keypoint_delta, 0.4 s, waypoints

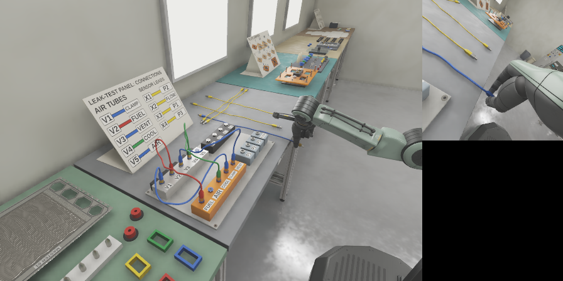R 363 559 837, 4 100 6, 51 -7 86, 1, tips 19 40 148, 22 69 150, 8 52 85, -13 49 75. Base. Camera 1410, -1 55 84, 100 2 0

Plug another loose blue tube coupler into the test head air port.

R500500500502500504498500496t501507498i501494498m500501495r500501496 B500500500
